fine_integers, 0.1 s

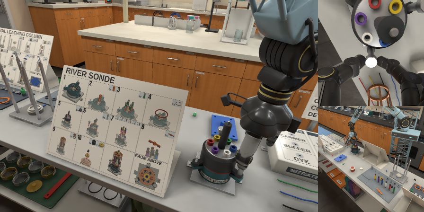R 374 -625 130, 0 0 -100, 82 -58 0, 19, tips 0 -22 175, 30 109 168, 0 20 178, -30 110 169. Base. Camera 3 -413 480, 86 6 -51, 11 -99 6
37389,-62492,12954,-27879,-14475,-23,1917,0,-2198,17514,3034,10947,16793,0,2049,17762,-3034,10972,16858,0,0,0

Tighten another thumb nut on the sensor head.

37395,-62514,13030,-30090,-9021,-24,469,0,-943,17031,3034,10147,17293,0,142,17006,-3034,10172,17358,2,-4,0
